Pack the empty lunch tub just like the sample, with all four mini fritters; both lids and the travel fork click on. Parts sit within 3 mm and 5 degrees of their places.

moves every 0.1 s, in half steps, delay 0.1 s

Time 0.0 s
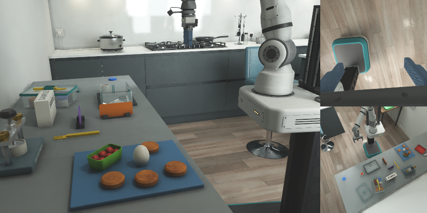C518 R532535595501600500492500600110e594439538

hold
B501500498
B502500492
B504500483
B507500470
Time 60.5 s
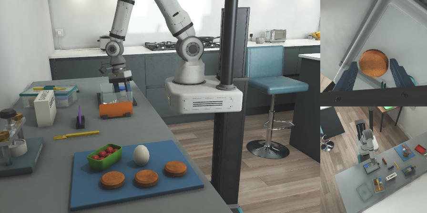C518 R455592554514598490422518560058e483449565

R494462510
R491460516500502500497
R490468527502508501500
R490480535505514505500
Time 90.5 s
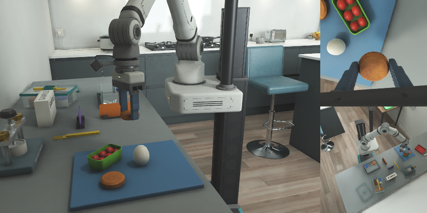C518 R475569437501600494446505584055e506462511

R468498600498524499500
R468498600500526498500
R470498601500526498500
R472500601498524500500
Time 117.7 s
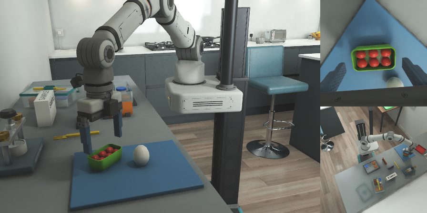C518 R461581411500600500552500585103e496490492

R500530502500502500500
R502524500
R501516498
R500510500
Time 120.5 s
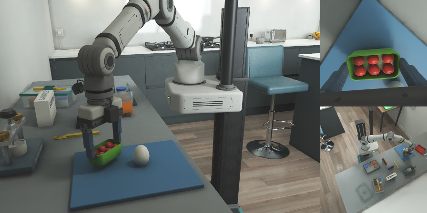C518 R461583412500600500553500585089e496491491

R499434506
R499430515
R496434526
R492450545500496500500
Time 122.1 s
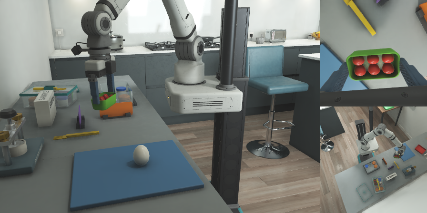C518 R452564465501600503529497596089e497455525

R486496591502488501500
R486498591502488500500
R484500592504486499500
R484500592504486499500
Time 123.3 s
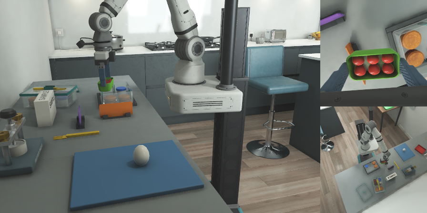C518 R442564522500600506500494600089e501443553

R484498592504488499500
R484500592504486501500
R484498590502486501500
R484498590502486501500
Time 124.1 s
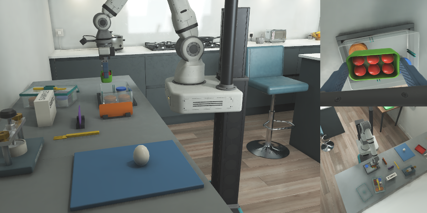C518 R435564561499600509481491598089e502441567

R489514560502490501500
R494522534
R496526517502498500500
R497526507
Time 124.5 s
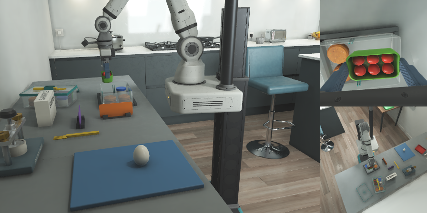C518 R433568572498600509475491596089e499442571

R500522502
R500514502
hold
hold
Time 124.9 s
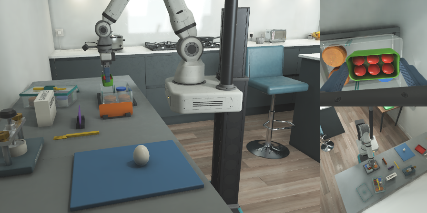C518 R433572572499600510475490596089e495443571

hold
R500506500
R500514500
R500522502
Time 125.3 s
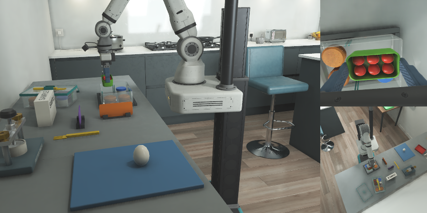C518 R433572572498600510475490596089e495443571

R499526502
R499532502
R497536503498500500500
R499536502
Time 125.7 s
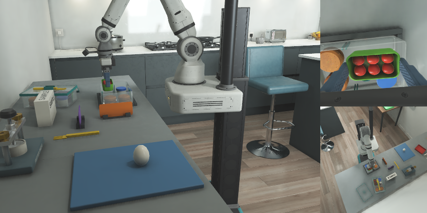C518 R432578573498600510475490596089e490445570

R499530504
R499522502500500498500
R499516502
R500508500
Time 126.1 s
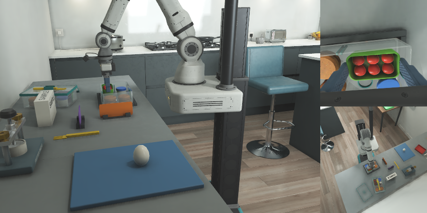C518 R432584573499600509474491596089e484448571

hold
hold
R500500500
hold
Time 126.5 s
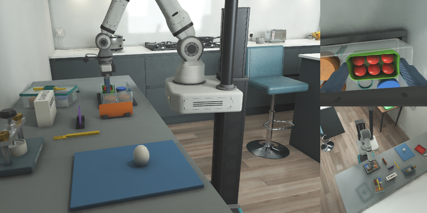C518 R432585573499600509474491596089e483449571

R500502500
R500502500
R499504502
R499506502
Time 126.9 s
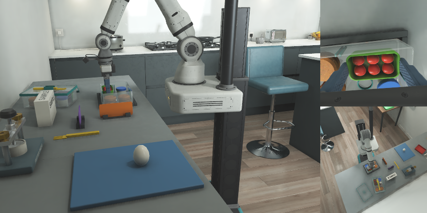C518 R432586573499600509474491596089e483449571

R499508502
R500508502
R500506502
R500506502
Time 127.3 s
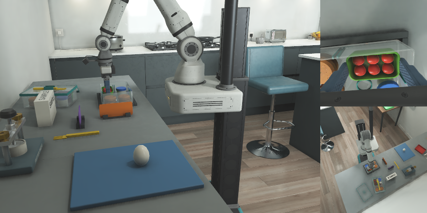C518 R432587574499600509475491596089e481450571

hold
R498504500
hold
R500502500
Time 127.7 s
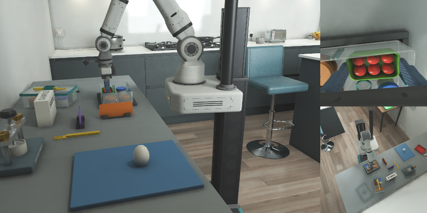C518 R431589574499600509474491596089e480450571

R500500500
hold
hold
hold
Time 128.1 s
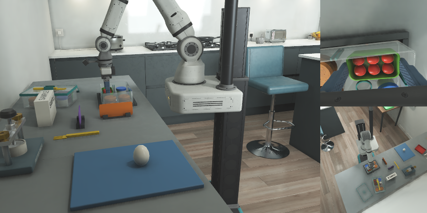C518 R431589574499600509474492596089e480450571

hold
hold
R502500500500500500505
hold
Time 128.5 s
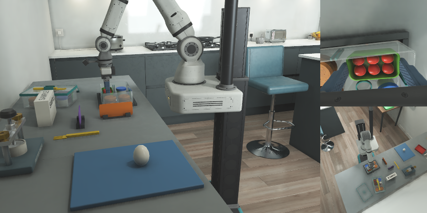C518 R431589574499600509475492596089e480450571

hold
hold
hold
hold
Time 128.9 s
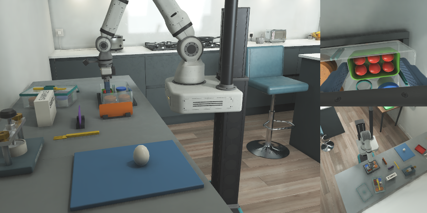C518 R432589574499600509475492596094e480450571

R500490500
R501478498
R501466498
R501458498
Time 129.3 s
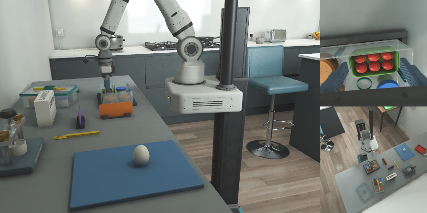C518 R432586574499600509474492596094e482449571

R499438496
R500422492
R507424476500496500500
R515442458498494499497
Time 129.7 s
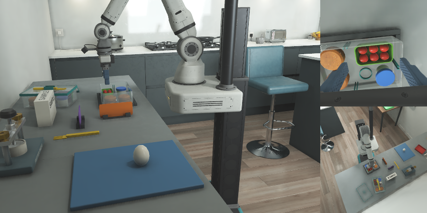C518 R432572573499600509474491596094e492444571

R521466431498490499500
R526486410498488499500
R532496398497486497500
R534500398495486497495
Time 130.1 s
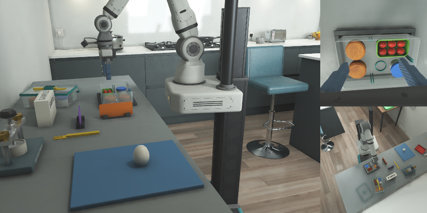C518 R437566557499600507467493594091e501441567

R534500398495486497500
R533500396495486497500
R533498394495486497500
R531500396495486497496
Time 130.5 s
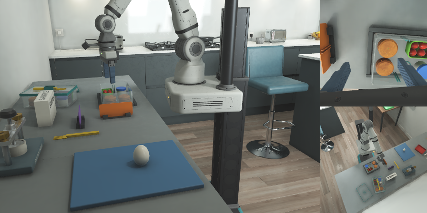C518 R444566536500600505457495590086e503441561

R531500396496486499500
R533500396496486499500
R533500396495486497500
R532500398495486497496
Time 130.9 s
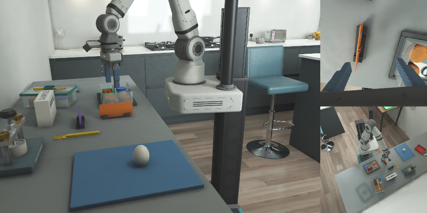C518 R450566515501600503448498586082e504442553

R531500396495486497500
R533500394495486497500
R533500394495486497500
R531500396495486497495
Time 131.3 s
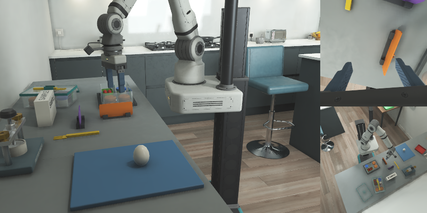C518 R457565493503600501440501580078e504444544

R529500397495484497500
R531500396495486497500
R531500396496486499500
R534502398498486499496
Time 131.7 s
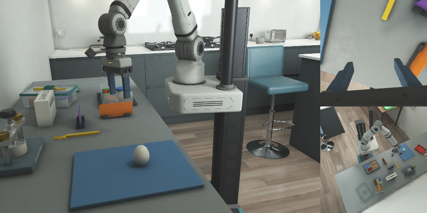C518 R464565472504600499432504573073e503448534

R532500398497486497500
R532498398495486497500
R532498398495486497500
R532498400495486497496
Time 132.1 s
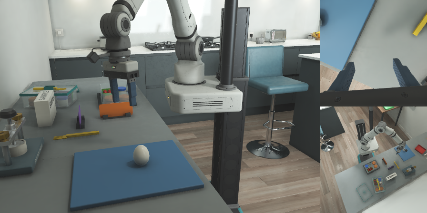C518 R470565450506600498425506566069e504455522

R532500400495486497500
R534500400496486499500
R534500398496486499500
R532504400495486497497
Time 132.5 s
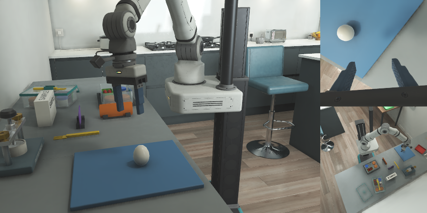C518 R477565430508600496419508558065e505463510

R526516418497488497500
R519528440498492499500
R511538460
R506542474
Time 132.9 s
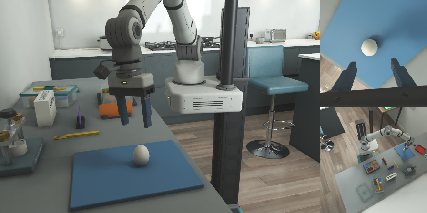C518 R482569414509599495415510551062e506474499

R505538485
R504528489
R503514495
hold
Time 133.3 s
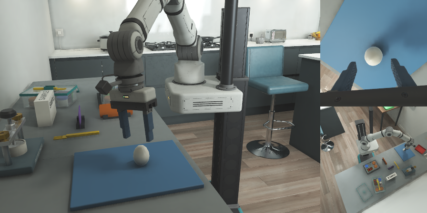C518 R483576411509599495415511552062e505480494

hold
hold
hold
R500504498
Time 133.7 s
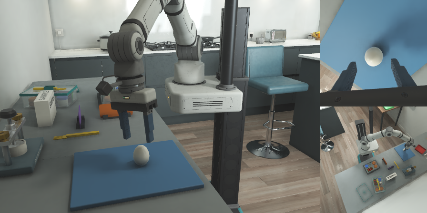C518 R483576411509599495415511552062e505480494

R500508498500500500497
R500516498
R502520500500500500496
R504526499
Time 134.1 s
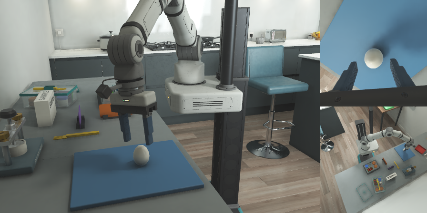C518 R483579410509599495415511552058e505481494

R503530497500500500497
R503532497
R501532498
R501528498
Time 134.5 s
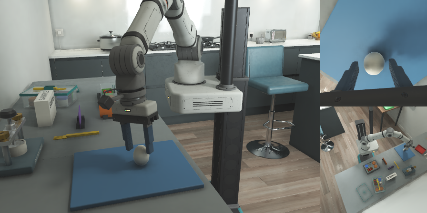C518 R484585410509599495415511552055e505484492

R501524498
R501516498
R500512500500500500497
R500506500
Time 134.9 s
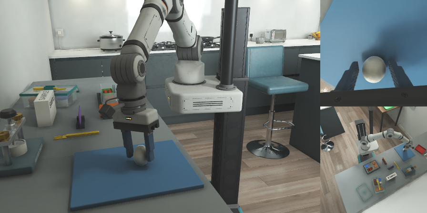C518 R484589409509599495415511552055e505486490

hold
R500500500
hold
hold
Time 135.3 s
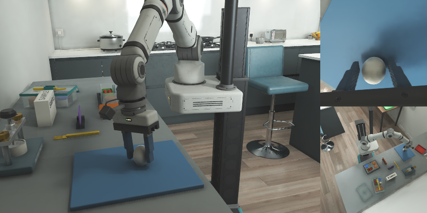C518 R484590409509599495415511551052e505487490

hold
R500500500500500500497
R500500500500500500496
hold
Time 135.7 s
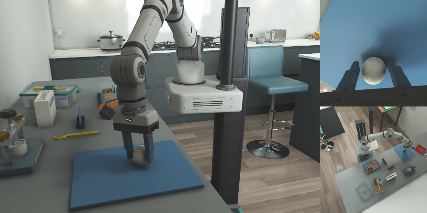C518 R484590409509599495415511552052e505487490

hold
R500498500500500500497
hold
R500500500500500500497
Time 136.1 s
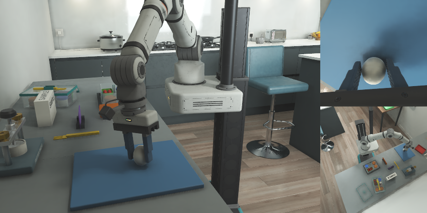C518 R484590409509599495415511551045e505487490

hold
R500500502500500500497
hold
hold
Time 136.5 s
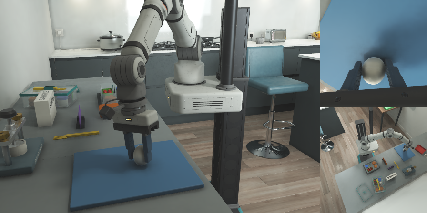C518 R484590409509599495415511551041e505487490

R500500500500500500496
R500500500500500500509
hold
hold
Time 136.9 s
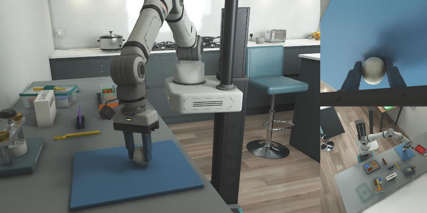C518 R484590409510599495415511551041e505487490

hold
hold
R500498500
R500494500
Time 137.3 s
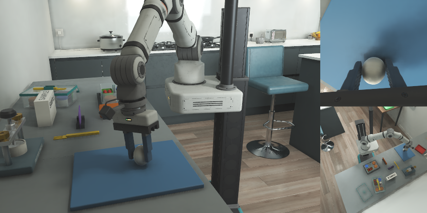C518 R484590409510599495415511551042e505487490

R500488500
R500486500
R500488500
R500490500
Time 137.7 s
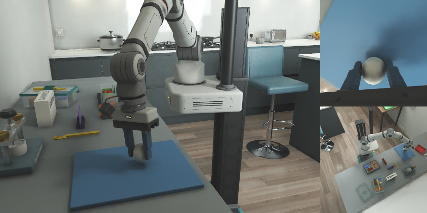C518 R484588409509599495415511551042e505486490

hold
R500496500
hold
hold
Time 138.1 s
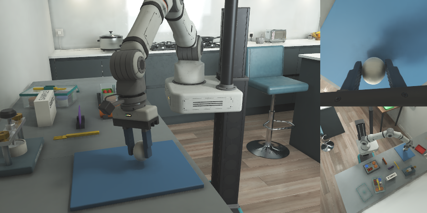C518 R484587409509599495415511551042e505485491

R500490500
R500480500
R499466502
R499458502
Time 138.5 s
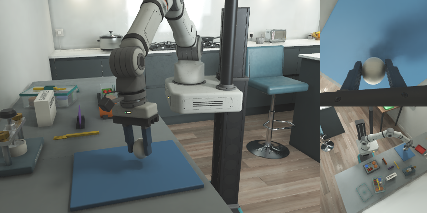C518 R484584409509599495415511551042e505485491

R499448506
R498440511
R496442526
R491450541
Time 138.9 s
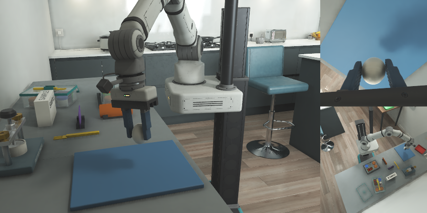C518 R484573411509599495415511552042e506479495

R487468560
R483482576
R481494587
R480498591
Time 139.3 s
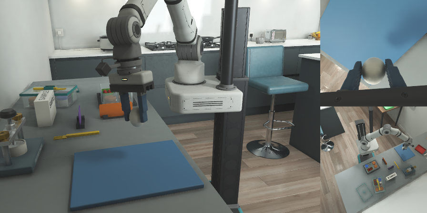C518 R481567424509599495415511551042e506469504

R482500590
R481500588
R480498589
R480498591
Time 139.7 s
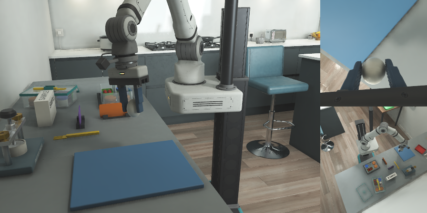C518 R477568443510599494415511551042e505459515

R480498593
R480498591
R480500589502502500500
R480500589
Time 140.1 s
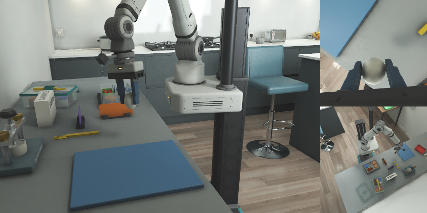C518 R473567462510599494415511552042e505452526

R480500591
R480500591500500502500
R480500589
R480498589
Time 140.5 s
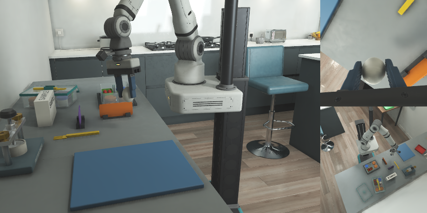C518 R468568481509599494415511552042e505447537

R480498591
R482500590
R482500590
R481500588
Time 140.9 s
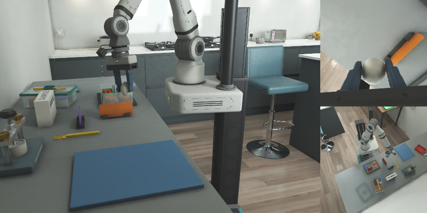C518 R464568499509599494415511552042e506443547

R482500590
R480500591
R480500591502502500500
R480500589
